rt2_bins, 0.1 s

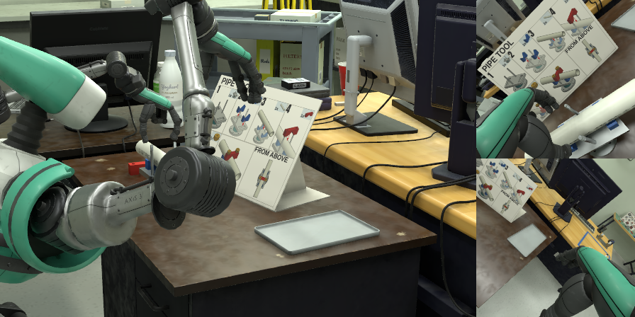R 429 -286 385, 0 0 -100, 100 0 0, 96, tips 15 -12 123, 21 106 124, 4 106 125, -13 107 122, -28 104 102. L 677 283 153, 0 0 -100, -98 22 0, 64, tips 15 -8 124, 23 -86 125, 6 -87 125, -10 -40 66, -21 -39 60. Base. Camera -452 -1378 700, 62 73 -29, 77 -64 0

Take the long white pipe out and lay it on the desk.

0 128 128 128 128 128 128 0 128 128 128 128 128 128 128 128 128 128 128 128 128 128 128 128 128 118 128 128 128 85 128 128 128 128 128 128 128 128 128 128 128 128 128 128 128 128 128 128
